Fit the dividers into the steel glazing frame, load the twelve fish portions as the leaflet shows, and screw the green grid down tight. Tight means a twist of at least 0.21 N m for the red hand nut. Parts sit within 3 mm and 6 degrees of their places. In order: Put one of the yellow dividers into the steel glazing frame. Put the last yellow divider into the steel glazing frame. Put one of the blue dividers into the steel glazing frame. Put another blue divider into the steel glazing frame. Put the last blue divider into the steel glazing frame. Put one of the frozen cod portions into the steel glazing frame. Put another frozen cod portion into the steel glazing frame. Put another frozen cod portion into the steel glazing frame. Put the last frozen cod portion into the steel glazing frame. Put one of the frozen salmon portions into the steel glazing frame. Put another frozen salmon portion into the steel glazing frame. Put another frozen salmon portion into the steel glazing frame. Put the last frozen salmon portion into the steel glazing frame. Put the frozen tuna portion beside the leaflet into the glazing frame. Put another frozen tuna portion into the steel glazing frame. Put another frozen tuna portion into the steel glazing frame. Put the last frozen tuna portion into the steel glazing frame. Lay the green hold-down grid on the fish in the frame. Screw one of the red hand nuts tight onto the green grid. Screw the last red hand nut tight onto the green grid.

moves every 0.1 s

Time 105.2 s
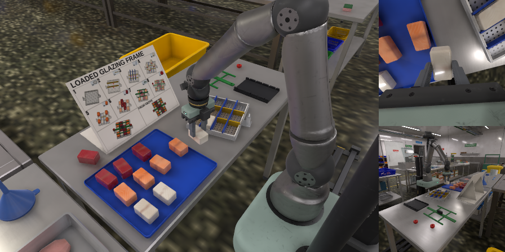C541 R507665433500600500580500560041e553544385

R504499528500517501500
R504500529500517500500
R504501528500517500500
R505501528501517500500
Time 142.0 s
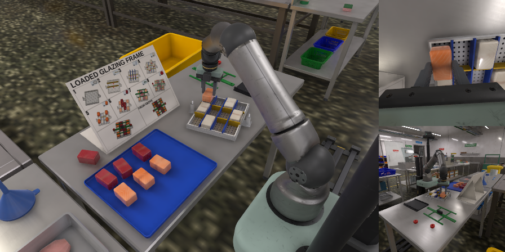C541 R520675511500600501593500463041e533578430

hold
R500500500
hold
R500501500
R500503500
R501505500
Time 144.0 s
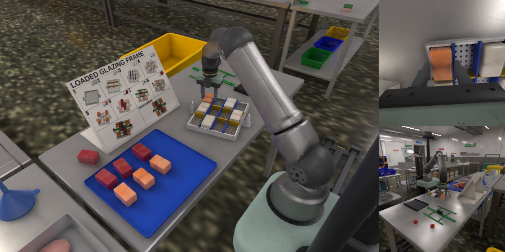C541 R520682511500600501593500463049e532581432

hold
R500496500
R500491499
R499485498
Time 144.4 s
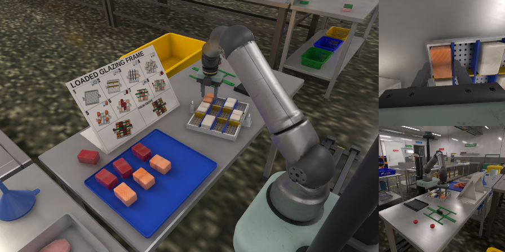C541 R520680511500600501593500463049e533580431

R498480494
R494479484500499500500
R489480474500497500500
R483486467500492500500
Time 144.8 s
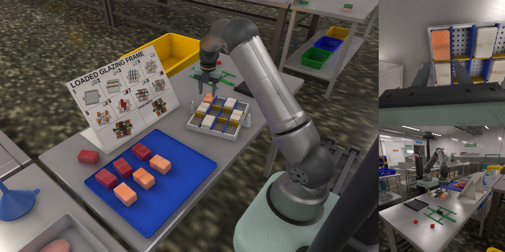C541 R517671502500600501594501467049e533572424

R480491463500488500503
R480496462499485500500
R480499463499483500500
R481501464500483500500
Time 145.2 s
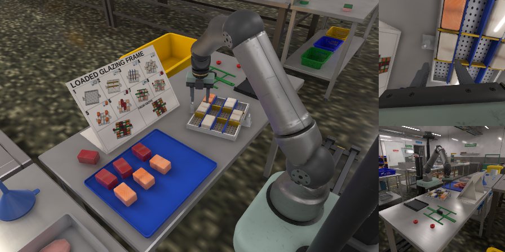C541 R508669485499600501599501490052e533564413

R481500463500483500500
R482500463500482499500
R482500464499482500500
R482500463499482500500
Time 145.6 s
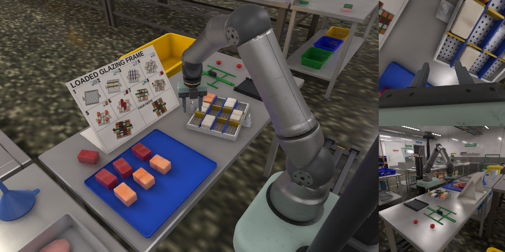C541 R500669469499600501598501517052e534559404

R482499462500482500500
R481499462500482500500
R482499463500482500503
R482500463500483500500
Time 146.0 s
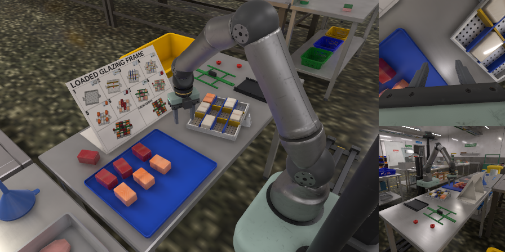C541 R492669452499600501590500544055e536554396

R480500462500483500500
R480500462499482500500
R482500461499482499500
R481500461500483500500
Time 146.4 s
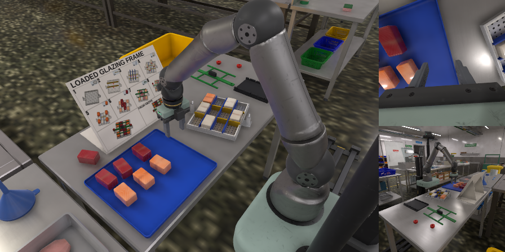C541 R484669435499600500575500567055e536552390

R480501459500483500500e497497483
R480502459500485500500
R480505459500488500500
R483511465499493500500
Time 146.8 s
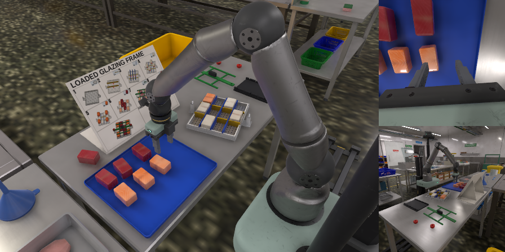C541 R476671416499600500559500581055e534551383

R486517473499497500500
R491519485
R496518493500499500500
R499514498
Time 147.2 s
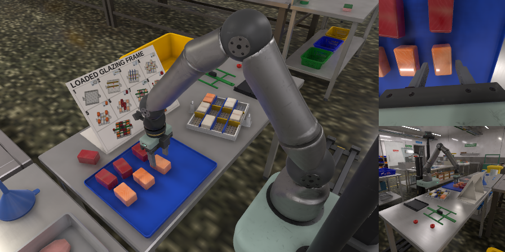C541 R472679410500600500557500582055e528554382

R500510500
R501509501
R501508501
R500504500
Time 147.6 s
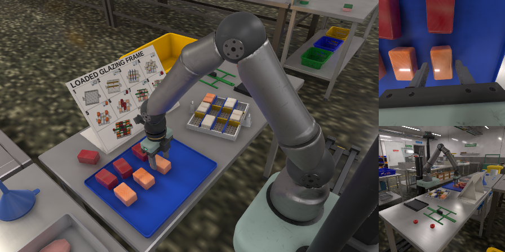C541 R473682411500600500557500582055e526556383

hold
hold
R500500500500500500497
R500500500500500500496
hold
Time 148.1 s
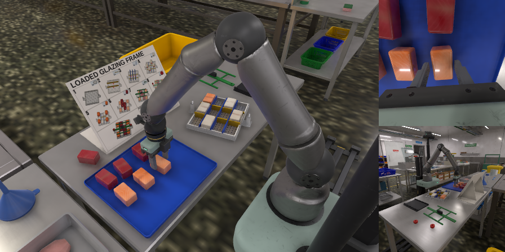C541 R472683411500600500557500582051e526556383

R500500500500500500497
hold
R500500500500500500497
hold
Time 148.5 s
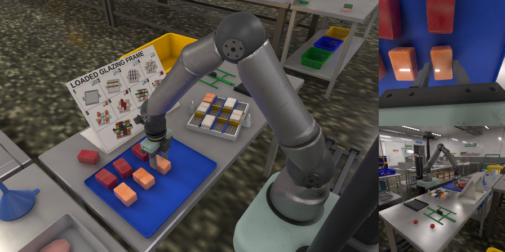C541 R472683411500600500557500582045e526556383

R500500500500500500497
hold
R500500500500500500497
hold
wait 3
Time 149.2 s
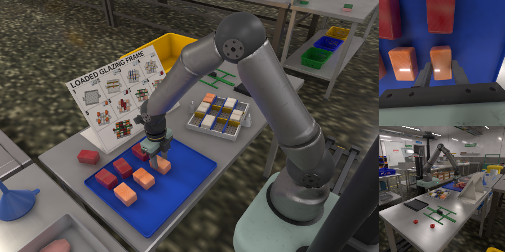C541 R472683411499600500557500582041e526556383

R500496500
R500492500
R500487500
R500482500
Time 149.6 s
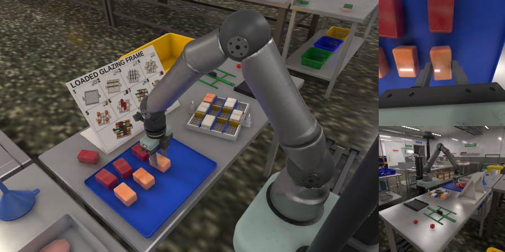C541 R473678410500600500557500582041e528555382

R501475503
R503471508500501500500
R509474518500503500500
R515480526500507500500
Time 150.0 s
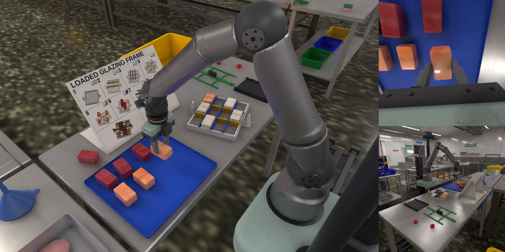C541 R475667416499600500560500580041e535551382

R516487527500512500500
R515493526500515500500
R512497524500517500500
R512499523500518500500
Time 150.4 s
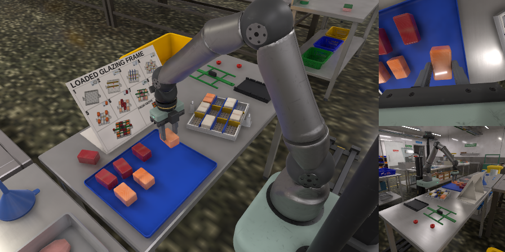C541 R481664427499600500578501563041e538550384

R512499522500517500500
R513499523500517500500
R513500523500518500500
R513501522500518500500
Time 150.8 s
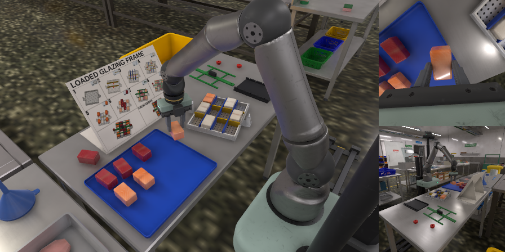C541 R487664438499600500592501540041e538550387

R513500522501517500500
R512500522501517500500
R512500522500518500500
R511500523500518500500
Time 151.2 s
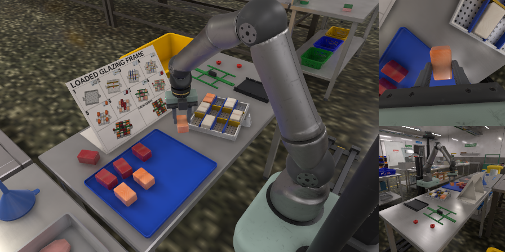C541 R492664448499600501599501513041e537551390

R511499523500517500500
R511499521500517500500
R511500521500517500500
R511501522500517500500
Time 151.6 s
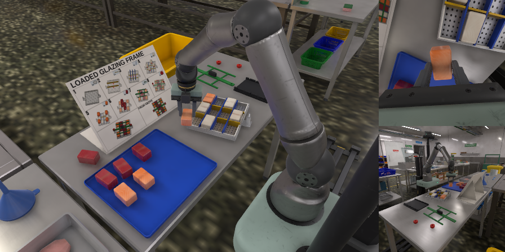C541 R496664457499600501599501487041e536553394

R513502524500518500500
R514502525500517500500
R514505526500513500500
R514509526500508500500e491511515
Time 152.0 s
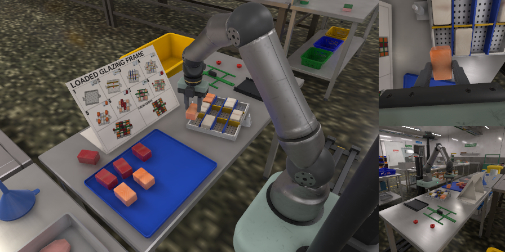C541 R502666469500600500594501465041e534556399

R511513520500504500500e492511513
R507514512
R504512506501500500500
R502510502
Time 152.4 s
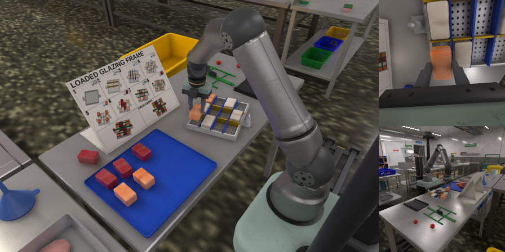C541 R505672474500600501593501463041e531560404

R500508500
R500506500
R500503500
hold
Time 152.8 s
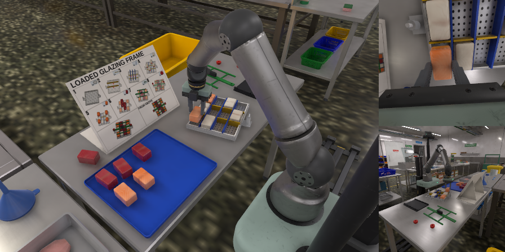C541 R505674474500600501593501463041e530561405

hold
R500501501
R500503501
R500506501
R500507500
